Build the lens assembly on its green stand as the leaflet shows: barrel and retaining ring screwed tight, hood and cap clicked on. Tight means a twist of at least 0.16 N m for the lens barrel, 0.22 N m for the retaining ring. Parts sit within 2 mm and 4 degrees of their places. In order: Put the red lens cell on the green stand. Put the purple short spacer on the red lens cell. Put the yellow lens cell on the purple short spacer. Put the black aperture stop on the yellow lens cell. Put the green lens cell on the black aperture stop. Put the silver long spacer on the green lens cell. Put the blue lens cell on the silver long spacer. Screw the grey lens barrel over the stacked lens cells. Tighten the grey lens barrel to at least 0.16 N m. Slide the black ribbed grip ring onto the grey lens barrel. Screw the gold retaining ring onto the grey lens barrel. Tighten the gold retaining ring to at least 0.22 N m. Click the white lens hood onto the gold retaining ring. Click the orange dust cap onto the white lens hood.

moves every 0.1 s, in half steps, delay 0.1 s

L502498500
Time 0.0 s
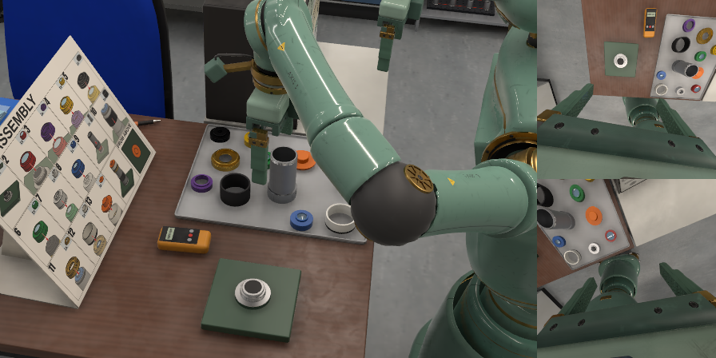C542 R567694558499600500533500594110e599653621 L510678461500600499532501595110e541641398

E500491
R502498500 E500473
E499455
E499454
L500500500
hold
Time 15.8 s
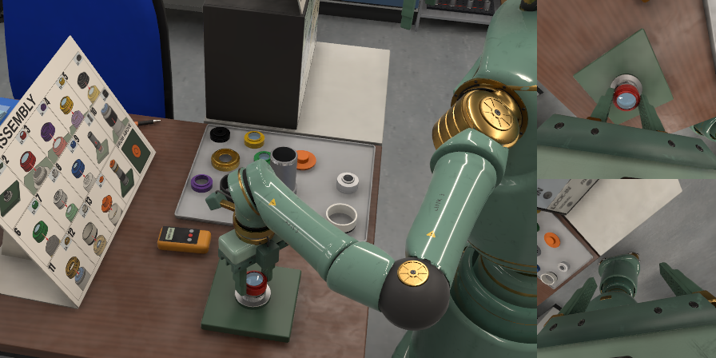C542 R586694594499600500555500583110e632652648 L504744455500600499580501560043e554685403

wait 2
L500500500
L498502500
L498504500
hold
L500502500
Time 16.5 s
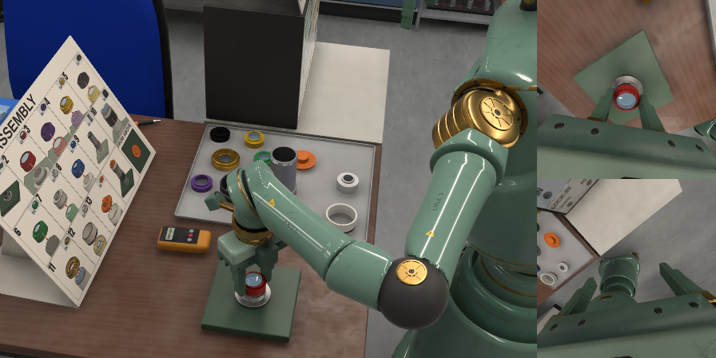C542 R586694594499600500555500583110e632652648 L504745455500600499580500560043e554685404

L500502500
L500502500
L500502500
L500502500
L500504500
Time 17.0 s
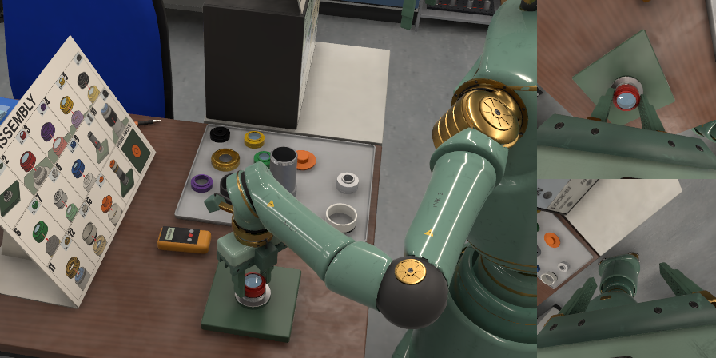C542 R586694594499600500555500583110e632652648 L504746455500600499580500560043e554685404

L500504500
L500502500
L500502500
L500504500
hold
L500500500
hold
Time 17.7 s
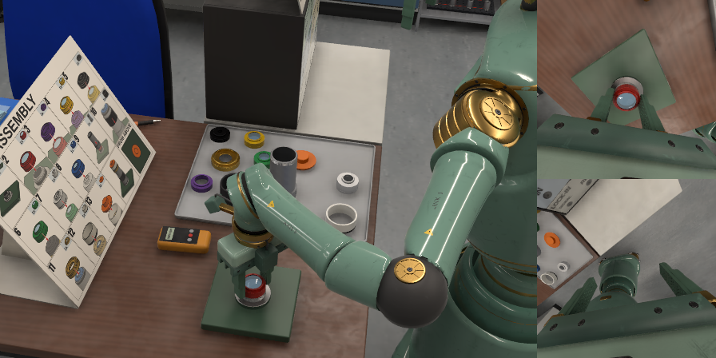C542 R586694594499600500555500583110e632652648 L504747455500600499580501560043e554685404

hold
hold
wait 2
L500500500500500500515
hold
hold
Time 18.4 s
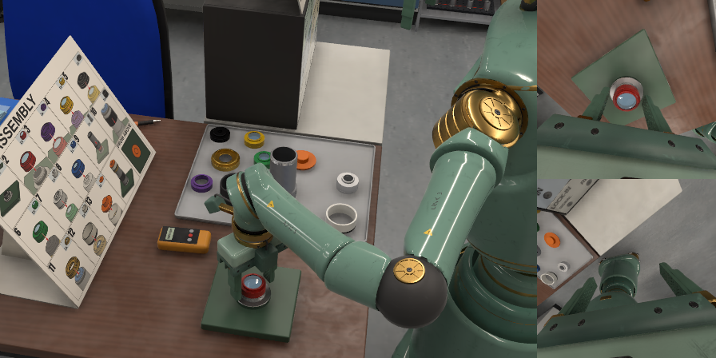C542 R586694594499600500555500583110e632652648 L504747455500600499580501560058e553685404

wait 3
L500490500502498500500
L500476500500496500500
L500454502500492500500
L496440509500488500500
L486442534500484500500
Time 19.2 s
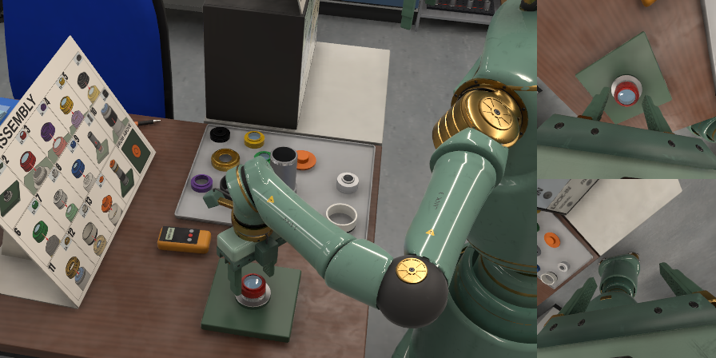C542 R586694594499600500555500583110e632652648 L503740455500600500577500564058e553683404

L478452561500482500500
L471472578500480500500
L469490583500480500500
L469498585500482500500
L469500587500482500500
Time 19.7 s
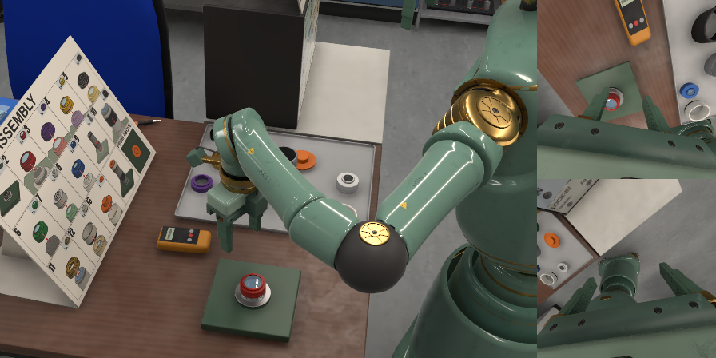C542 R586694594499600500555500583110e632652648 L497731474500600499565501576058e534674416

L468500589502482500500e434464569
L468502589502480500500e441464573
L467500587502480502500e446468578
L466500589502482502500
L466500589502482500500
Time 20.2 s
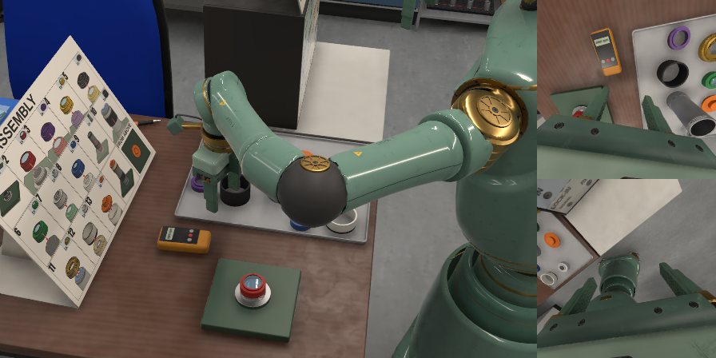C542 R586694594499600500555500583110e632652648 L487732501500600499548501587058e518665437

L466498589502482500500
L467498587502480502500
L467502583502480502500
L472516570502484502500
L480530553502486502500
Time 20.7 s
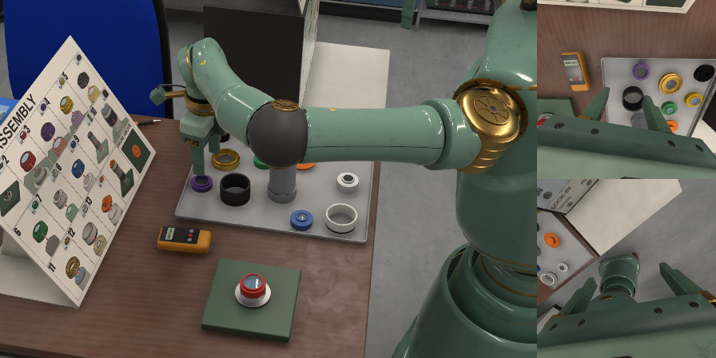C542 R586694594499600500555500583110e632652648 L479732522501600499534501594058e510663460

L488532528502490502500
L494524509500494500500
L498512500
hold
L500500498502500502500
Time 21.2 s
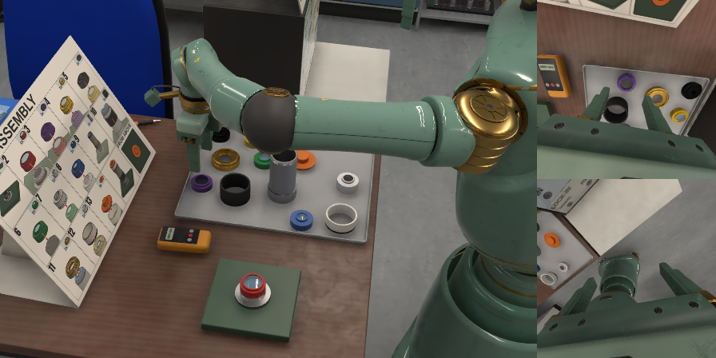C542 R586694594499600500555500583110e632652648 L477739528501600499527501596058e509666466

hold
hold
L500504500
L502512500
L502524500
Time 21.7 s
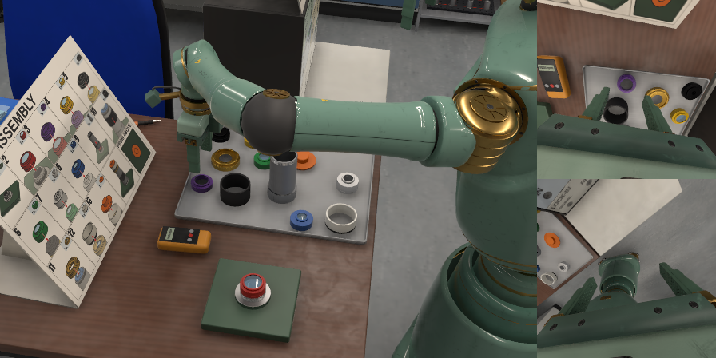C542 R586694594499600500555500583110e632652648 L477740528500600500527500596058e509667465

L502534500
L502538500
L502538500
L502536500500500500500
L502532500
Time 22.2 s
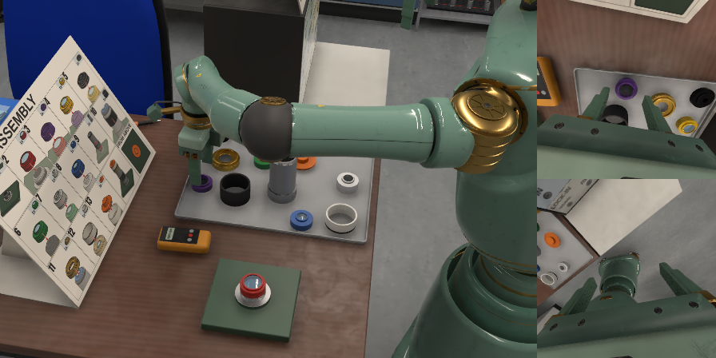C542 R586694594499600500555500583110e632652648 L478750528500600500527500596058e509672467

L500526500
L498518498
L500512498500500500500
L500506500
hold
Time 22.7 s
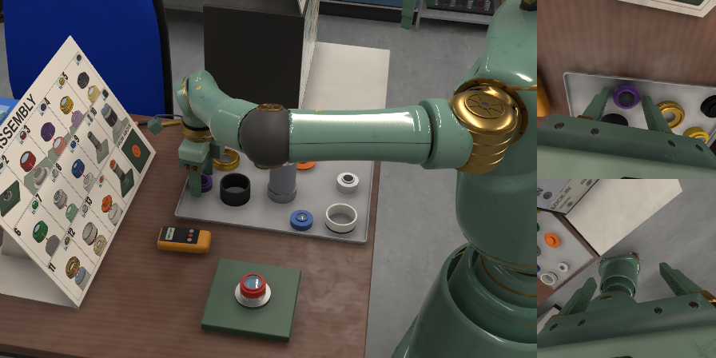C542 R586694594499600500555500583110e632652648 L477755528500600499527500596058e509675468

L500500500
hold
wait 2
L502496500500500500494
hold
L500498498500500500494
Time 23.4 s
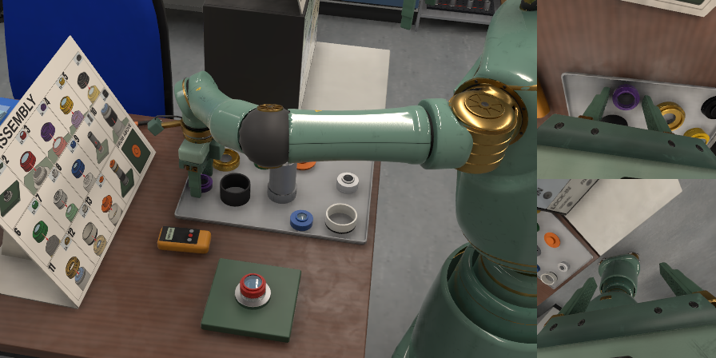C542 R586694594499600500555500583110e632652648 L477755528500600499527501596052e509675468

hold
L500500500500500500494
hold
L502498500500500500494
Le500492502
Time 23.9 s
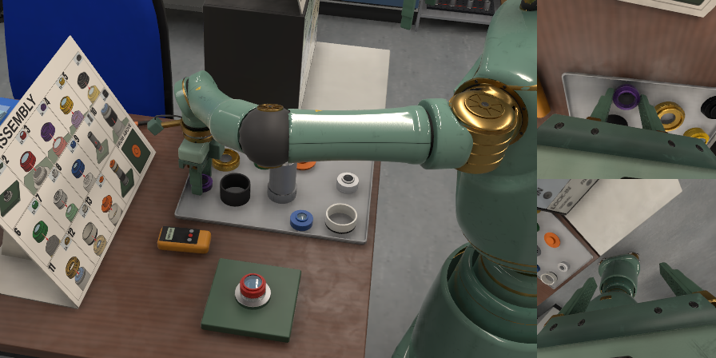C542 R586694594499600500555500583110e632652648 L477755528500600499527501596043e509675468

hold
hold
hold
L500488498
L500476498
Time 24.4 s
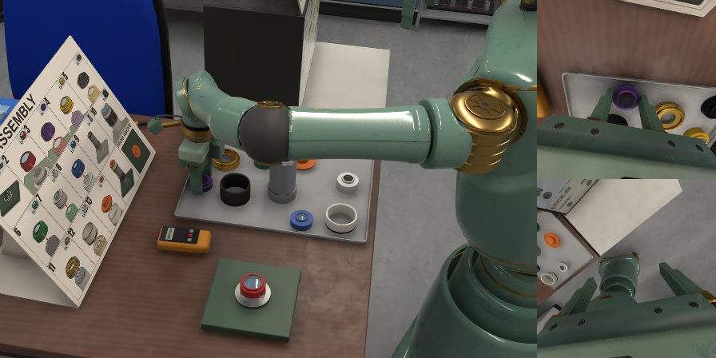C542 R586694594499600500555500583110e632652648 L477755528500600499527501596043e508673468

L502454500
L502434498500502500500
L501418496500508500500
L502412492500516500500
L508414475498520500500
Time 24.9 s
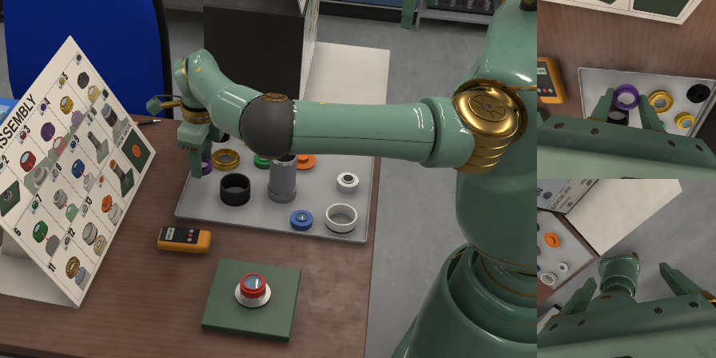C542 R586694594499600500555500583110e632652648 L477739527500600500531500595043e510665464

L516422456498520500500
L522442435498520498500
L528464420498520498500
L534484411500520500500
L537496408500520500500
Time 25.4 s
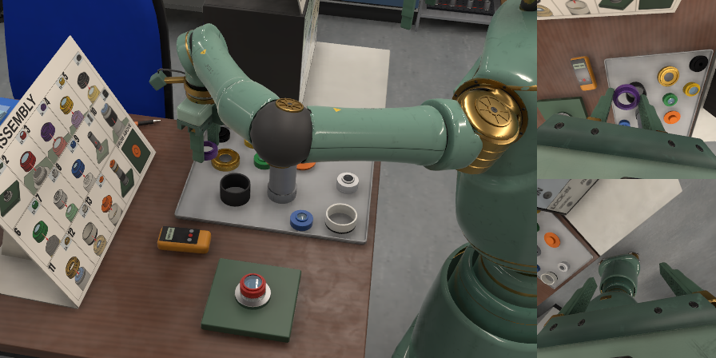C542 R586694594499600500555500583110e632652648 L482723512499600500549501587043e515661444

L537500408498520498500
L539498408498520498500
L539498408498520498500
L536500410498520500500
L534502409498522500500
